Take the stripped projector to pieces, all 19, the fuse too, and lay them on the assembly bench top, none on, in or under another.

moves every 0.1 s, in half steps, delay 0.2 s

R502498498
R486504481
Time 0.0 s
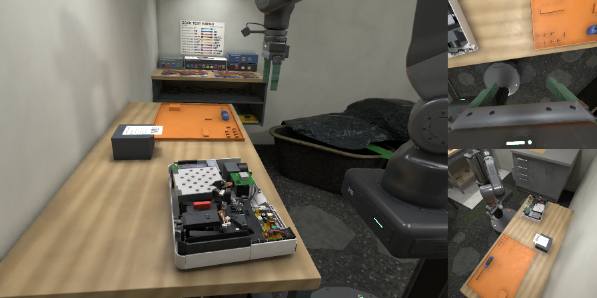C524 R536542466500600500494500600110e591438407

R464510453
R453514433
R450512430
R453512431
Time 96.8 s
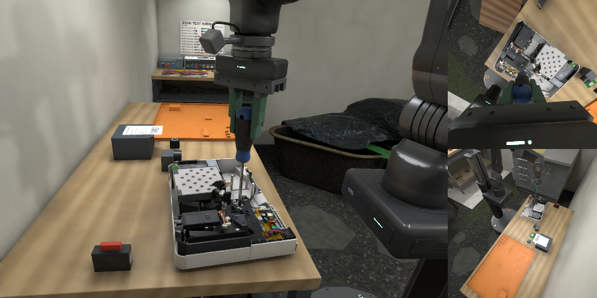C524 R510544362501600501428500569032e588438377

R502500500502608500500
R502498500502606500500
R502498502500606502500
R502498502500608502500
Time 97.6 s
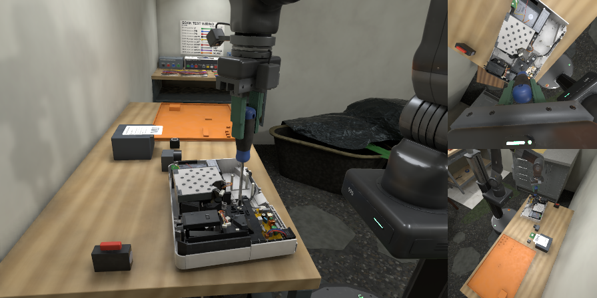C524 R510544363501600500574499568032e588438377

R502498500502600502500
R502498500500562502500
hold
R502498502500504500500
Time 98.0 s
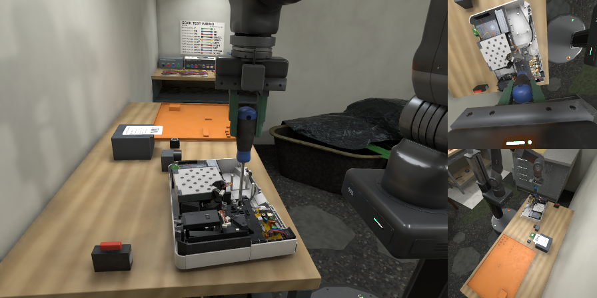C524 R510544362501600501600499499032e588438376

hold
hold
R502502500
R502506500
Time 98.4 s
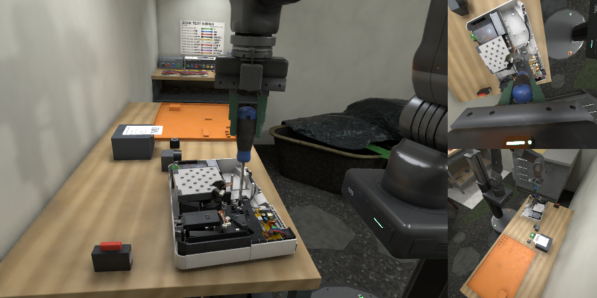C524 R510544363501600501600499494032e588438377

R502508502
R502508502500492500500
R502504502500454500500
R500504502500414500500
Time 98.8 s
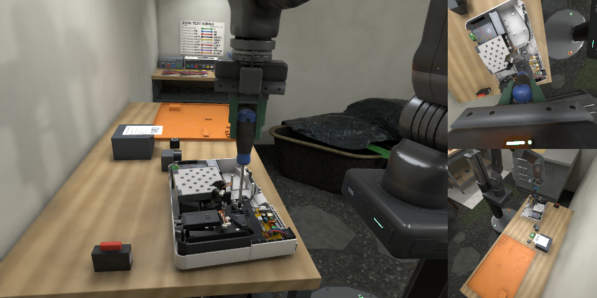C524 R510545362501600501600499495032e587438376

R500502502500396498500
R500502502500392498500
R502502502500392500500
R502502502500392500500
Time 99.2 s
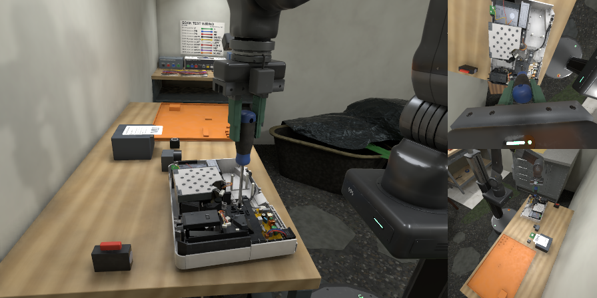C524 R510546362501600500583499555032e587438376

R502502502500392500500
R502502502500392498500
R502504502500392498500
R502504502500392500500
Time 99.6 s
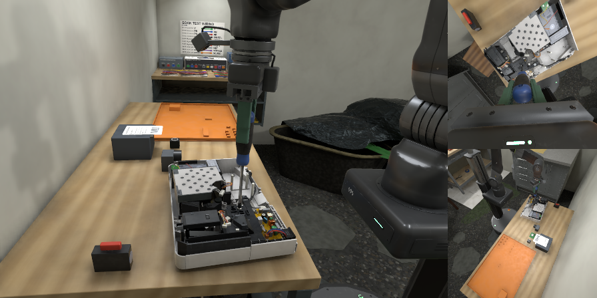C524 R510546362500600500517500599032e587438376

R502504502500390500500
R502504502500390498500
R502504502500392498500
R502504502500392500500
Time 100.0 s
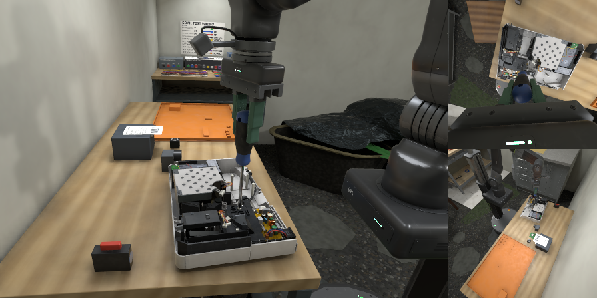C524 R510546363500600500439500579032e587438376

R502504502500392500500
R502504502502392500500
R502504500502392500500
R502504500502392498500
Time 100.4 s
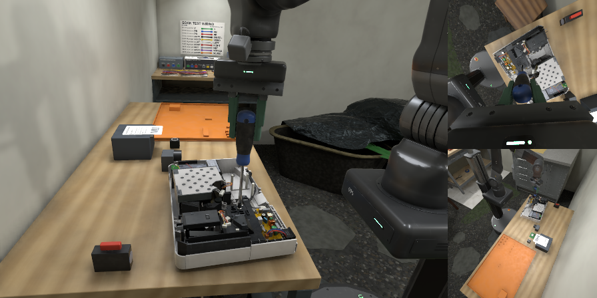C524 R510546363500600500400500510032e587438376

R502504502500392498500
R502504502500390498500
R502504502500390500500
R502504502500392500500
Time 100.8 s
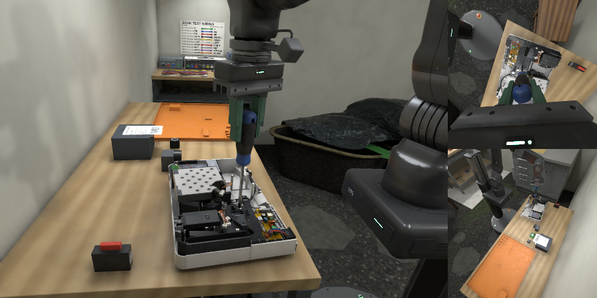C524 R510546362501600500425501434032e587438376

R500504502500392500500
R500504502500400500500
R502504502500438500500
R502504502500478500500
